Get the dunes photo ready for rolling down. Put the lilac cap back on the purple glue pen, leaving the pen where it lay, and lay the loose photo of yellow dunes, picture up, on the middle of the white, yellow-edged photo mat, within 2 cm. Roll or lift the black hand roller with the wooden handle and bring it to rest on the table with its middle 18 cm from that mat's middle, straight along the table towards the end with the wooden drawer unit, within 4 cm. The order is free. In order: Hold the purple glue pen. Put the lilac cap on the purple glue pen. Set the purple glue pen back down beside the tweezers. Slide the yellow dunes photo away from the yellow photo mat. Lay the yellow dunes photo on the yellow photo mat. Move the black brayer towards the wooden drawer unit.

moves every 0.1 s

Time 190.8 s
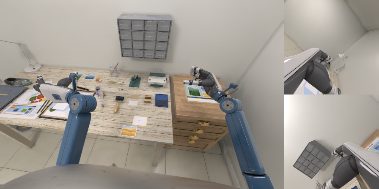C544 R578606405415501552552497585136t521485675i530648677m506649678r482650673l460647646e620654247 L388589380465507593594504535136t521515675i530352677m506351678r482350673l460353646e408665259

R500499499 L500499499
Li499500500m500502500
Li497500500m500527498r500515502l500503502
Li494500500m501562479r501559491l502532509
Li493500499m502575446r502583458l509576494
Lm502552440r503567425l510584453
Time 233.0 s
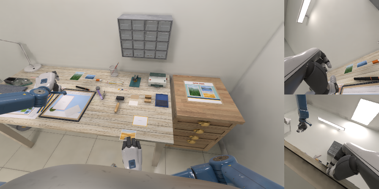C544 R477682333482543589492410542000t522553677i523575679m509561605r486557594l470556584e597651284 L344636423478575563525567430018t524461655i524405656m509438605r486443594l470445585e326555273

Rt500506498i501489497m500500497r500501496l500500497
R501497499t500509496i502486495m500499495r500500496e498498505
R501494499t501510497i502488496r500500496l501501496
R500489500m500500495r500500496l501501496
R501485501m500500495r500500496
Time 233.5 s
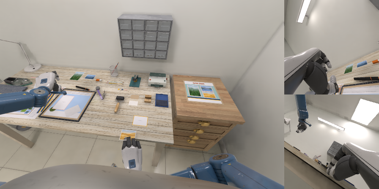C544 R477680333482543589492410542000t522554677i524572678m509561599r486557588l470557580e597650285 L344636423478575563525567430018t524461655i524405656m509438605r486443594l470445585e326555273

R503481504m500500496r500501496l500501497
R506479507m500500496r500501496l500501497
R508479510m500500496r500501496l500501497e508490511
R508482510m500500496r499501496l500501497
R505487508501500500500m500501497l500501497
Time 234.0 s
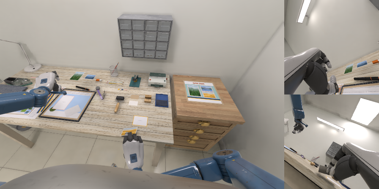C544 R479670337482543589492410542000t521555676i524572678m509561592r486558582l469558574e602646289 L344636423478575563525567430018t524461655i524405656m509438605r486443594l470445585e326555273

R503492503m500502498r499502498
hold
Rm500502498r500502499
hold
hold
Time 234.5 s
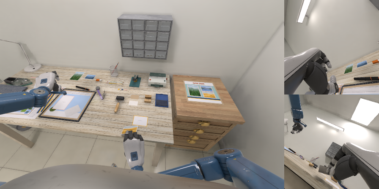C544 R480669338482542589492409542000t521555676i524572678m509564589r486560580l469559572e603645290 L344636423478575563525567430018t524461655i524405656m509438605r486443594l470445585e326555273

R504500504501501501500
R508500509501502503500
R513500516501503506500
R518500522501504508500e505496503
R523501530501505510500e506495504
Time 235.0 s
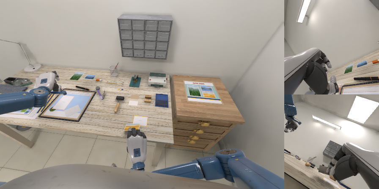C544 R485669345483540590500409541000t521555676i524572678m509564589r486561580l469559572e604644290 L344636423478575563525567430018t524461655i524405656m509438605r486443594l470445585e326555273

R525501534502506511500e505496502
R524503531502506510500e503499500
R520505526501506509500e500500499
R514507518501504506500
R509508510501503504500
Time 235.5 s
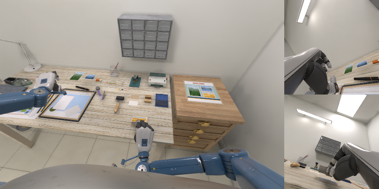C544 R495671360484535592519409537000t521555676i524572678m509564589r486561580l469559572e607643290 L344636423478575563525567430018t524461655i524405656m509438605r486443594l470445585e326555273

R505508503
R502507501
R500504499
R500503499
hold
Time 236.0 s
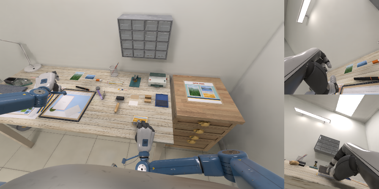C544 R496675362485534593521409537000t521555676i524572678m509564589r486561580l469559572e605645288 L344636423478575563525567430018t524461655i524405656m509438605r486443594l470445585e326555273

hold
hold
R501498499499499499500t501504499i501495499
R500498499497498497500t500499500i500499500
R500498500495497495500i500501500
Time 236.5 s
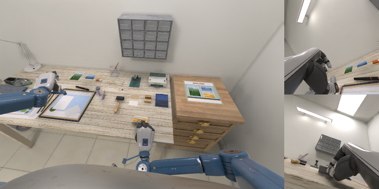C544 R496675362485536592519410539000t521554677i524572678m509564589r486561580l469559572e607644289 L344636423478575563525567430018t524461655i524405656m509438605r486443594l470445585e326555273

R500497500493496493500
R500496501492495492500t500499500i500501500e514486510
R499496500491495492500i500501500e513485512
R499497500491495492500t500495500i499505500m500500501r500500501l500500501
R499497500491494491500t500492500i498511500m500500503r500498506l500499502
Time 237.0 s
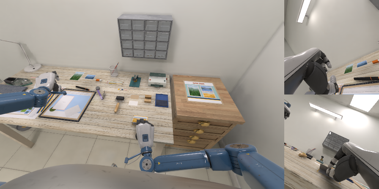C544 R495675362484553583501416554000t521550677i523576678m509564589r486560581l469559573e613638293 L344636423478575563525567430018t524461655i524405656m509438605r486443594l470445585e326555273

R499496501491494491500t500490500i498514500m500498510r500498505l501497507
R500497500490495492500i498511500m500499506r500496506l501498504
R501497497490496494500i499506500m499499509r500499507l501498507
R501497493489497495500t501500500m499499507r500500506l501499506e507489508
R502497490489498496500t500501500m500498506r500501505e505490507
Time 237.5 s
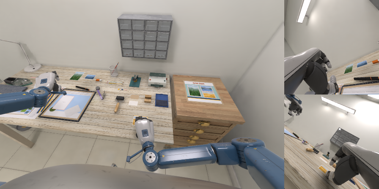C544 R495675360486569571487428568012t521542677i522590678m509562603r486557592l470555583e619631297 L344636422478575563525567430018t524461655i524405656m509438605r486443594l470445585e326555273

R502497489489499497500m500500503r500500503l500500502e504493505
R503496488489500498500t500501500m500501502l500500501e503494503
R503493488490500499500e503494504
R503485489493500499500
R503477490496500499500
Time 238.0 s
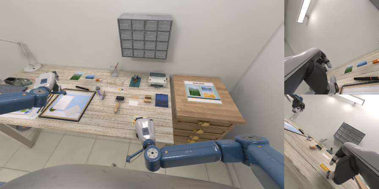C544 R496671354488580558484440579012t521543677i522590678m509562605r486557594l470555584e621628298 L344636422478575563525567430018t524461655i524405656m509438605r486443594l470445585e326555273

R502469493e501492508
R502467494e500490510
R501471496e499492509
R501480498e498495506
R501490499
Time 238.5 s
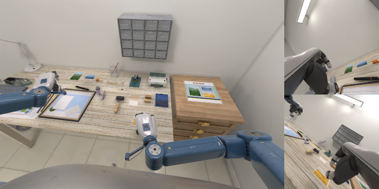C544 R497658352488581558484441579011t521543677i522590678m509562605r486557594l470555584e622624302 L344636423478575563525567430018t524461655i524405656m509438605r486443594l470445585e326555273

hold
hold
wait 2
Ri500501500
Rt500494501i500509502m500500505r500499501
Rt499476504i499523503m498505529r500496516l501497507
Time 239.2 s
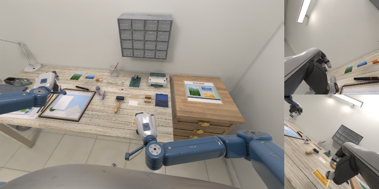C544 R497657352488581558484441579014t521542677i522592679m509562607r486557594l470555584e622624302 L344636423478575563525567430018t524461655i524405656m509438605r486443594l470445585e326555273

Rt500458502i501542501m497534559r497517557l501501537
Rt501456498i505540498m497566560r496556574l496534565
Rt501466495i504527497m499577537r496589553l488583553
Ri503513498r499572518l486585519
Ri504508498m500523501r501532501l495550493
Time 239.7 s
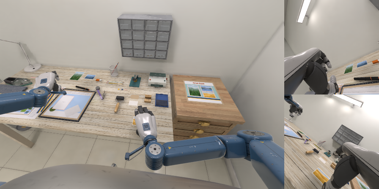C544 R497657352488581558484441579136t522486676i526644678m506642679r482638675l459629654e622624302 L344636422478575563525567430018t524461655i524405656m509438605r486443594l470445585e326555273

Rr500512498l501517492
Rl502506496
R500499499t500501501i501500500m500499500r500501499l500497502
R499498501499499499500t500504501i501497500m500495500r500495500l500493503
R497498503499497498500t500507501i500494500m500492500r500491500l500491504
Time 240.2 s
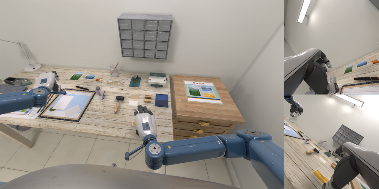C544 R497657352488581557483442579136t522487676i530642679m506647678r482646673l461637651e622623302 L344636423478575563525567430018t524461655i524405656m509438605r486443594l470445585e326555273

R495497507498494497500t500509501i500494499m500490500r500490500l500494503
R493496510497492496500t500510500i500495498m500490499r500490500l500494502
R490494514496489495500t500510500i500495499m500490500r500490500l500493502
R487493517496486494500t500510500i500493500m500490500r500490500l500493501e504468522
R485493520495484494500t500511500i500491500m500489500r500490500l499495499e503462525
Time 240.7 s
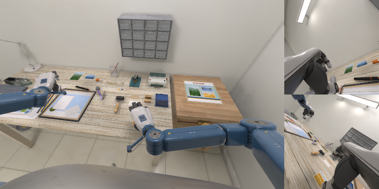C544 R490656359487586550462449577104t522504677i530629678m506628678r482628673l462619657e623614310 L344636422478575563525567430018t524461655i524405656m509438605r486443594l470445585e326555273

R484493521495484494500t500511500i500490500m500489500r500489500l499496498e501461525
R484492520495484493500t500511500i500490500m500490500r500489500e499460525
R485492520495483493500t500511500i500489500m500490500r500489500l500495499e496457525
R484492520494483494500t500511500i500489500m500490500r500490500l500493500
R484492520494484494500t500510500i500489500m500489500r500490500l500490500
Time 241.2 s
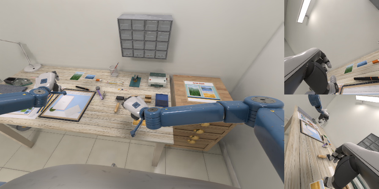C544 R482654369486591538437462568072t522520677i530613678m506613678r482612673l461612655e621592323 L344636422478575563525567430018t524461655i524405656m509438605r486443594l470445585e326555273

R484494520495485494500t500510500i500490500m500489500r500490500l500494500
R484497520495485494500t500509500i500494500m500495500r500495500l500495500
R485500520495485495500t500502500i500495500m500495500r500496500e477456522
R485502520496486495500t500503500i500496500
R485504520496487495500t500503500i500498500m500498500
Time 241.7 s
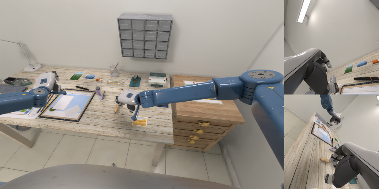C544 R473655380490596526415478549049t522531677i530601678m506601678r482601673l461604655e611569334 L344636422478575563525567430018t524461655i524405656m509438605r486443594l470445585e326555272

R484506519496488495500t501515498i500493499m500496499
R485507520496488495500t499501500i500499500m500499500
R486507519496488495500t499497500e451456515
R488505516497491496500e455464511
R491503511498493497500m500501500e462473507
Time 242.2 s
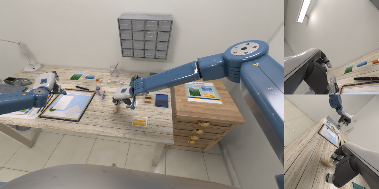C545 R465660388494598517406489533045t521534676i530600678m506599678r482601673l461604655e590548342 L345636422478575563525567430018t524461655i524405656m509438605r486443594l470445585e326555272

R494503508498494498500e463476505
R494502509499495498500
R493501511500495498500
R493502509500495497500e478501502
R492503507499495497500e491522503
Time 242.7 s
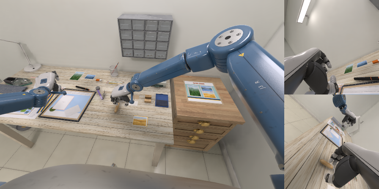C544 R462662394497599514403494523046t521533676i530600678m506600678r482601673l461604655e575538344 L345636422478575563525567430018t524461655i524405656m509438605r486443594l470445585e326555272

R492503506498495498500e500535503
R493504507498494498500e502541502
R493504509499494498500e498542501
R493503507499495498500e492532501
R495502504499496498500
